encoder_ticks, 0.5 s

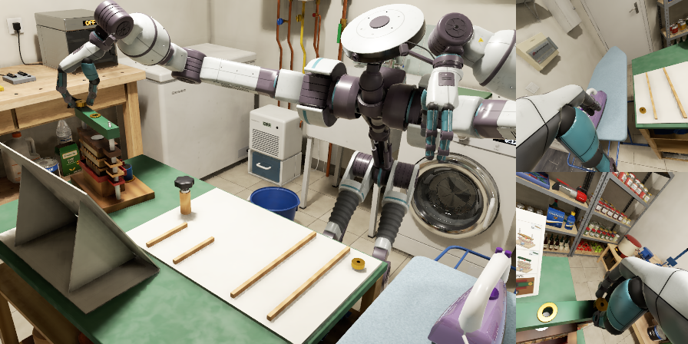R joints 145 77 -80 88 60 -99 53, 708 -700 266, -1 0 -100, 62 -79 0, 25, tips 22 35 153, 34 81 155, 8 81 154. L joints 151 65 -70 136 91 -112 86, 514 252 285, 0 0 -100, -94 -34 0, 119, tips 21 14 152, 30 -130 154, 6 -130 154. Torso joints 281. Camera 1583 395 684, -78 -44 -44, -50 87 3
3697,2921,1133,3046,2736,927,2653,25,22,35,153,34,81,155,8,81,154,3769,2787,1253,3598,3083,777,3027,119,21,14,152,30,-130,154,6,-130,154,281

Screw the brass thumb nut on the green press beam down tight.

3659,2951,1194,2922,3082,1096,1963,33,22,31,153,34,85,155,8,85,155,3767,2787,1252,3599,3081,778,3028,119,21,14,152,30,-130,154,6,-130,154,282
